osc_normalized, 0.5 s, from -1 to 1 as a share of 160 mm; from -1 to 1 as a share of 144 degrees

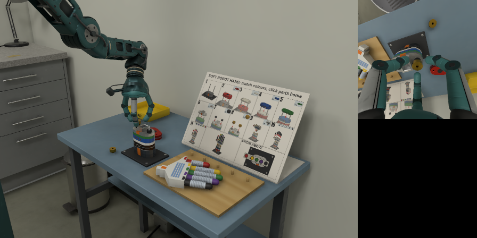R 486 -32 135, 1 0 -100, 86 51 0, 42, tips 0 -29 153, 25 15 153, -26 15 153. Base. Camera -374 -760 590, 78 50 -38, 54 -84 -1

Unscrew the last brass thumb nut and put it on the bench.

[-0.002, -0.003, 0.002, -0.002, 0.001, -0.411, 0.42, 0.000, 0.000, 0.000, 0.000, 0.000, 0.000, 0.000, 0.000, 0.000, 0.000, 0.000, 0.000]
